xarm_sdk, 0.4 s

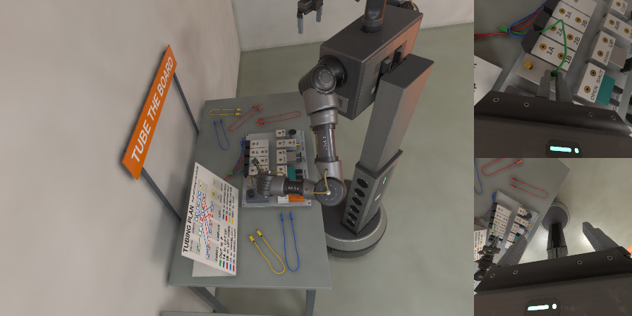R 381 -66 1403, 0 0 -100, 0 -100 0, 110. L 200 479 950, 57 -32 -76, -49 -87 0, 11. Base. Camera -454 929 2083, 56 -30 -77, -64 -75 -18
right.set_servo_cartesian([381.3, -66.4, 1402.8, 180.0, 0.0, 0.0])
right.set_gripper_position(850)
left.set_servo_cartesian([200.1, 479.1, 950.1, -179.7, -40.5, -29.8])
left.set_gripper_position(87)
base.move(0.0, 0.0, 0.0)

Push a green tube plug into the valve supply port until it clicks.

right.set_servo_cartesian([381.1, -66.2, 1402.9, 180.0, 0.0, 0.0])
left.set_servo_cartesian([201.0, 477.8, 940.7, -179.7, -40.7, -29.8])
left.set_gripper_position(3)
base.move(0.2, 0.0, 0.0)
